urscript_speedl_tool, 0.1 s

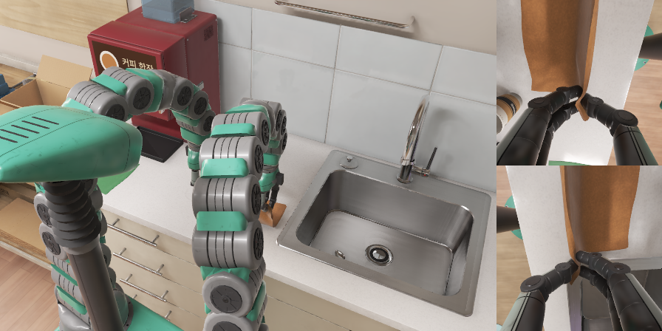R 56 935 972, 2 100 5, 43 -5 90, 0, tips 0 -8 145, 12 3 147, -12 4 147. L -128 935 1060, 2 100 4, -43 4 -90, 0, tips 0 8 146, 12 -4 147, -12 -2 147. Camera 1950, 0 63 78, 100 -1 0

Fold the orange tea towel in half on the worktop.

speedl(in_tool([0.001, -0.084, 0.117, 0.00, 0.00, 0.00]), a=5) # right
rq_move(255) # right
set_thumb([0.000, 0.000, 0.000]) # right
set_index([0.000, 0.000, 0.000]) # right
set_middle([0.000, 0.000, 0.000]) # right
speedl(in_tool([-0.006, 0.084, 0.114, -0.05, 0.00, 0.00]), a=5) # left
rq_move(255) # left
set_thumb([0.000, 0.000, 0.000]) # left
set_index([0.000, 0.000, 0.000]) # left
set_middle([0.000, 0.000, 0.000]) # left
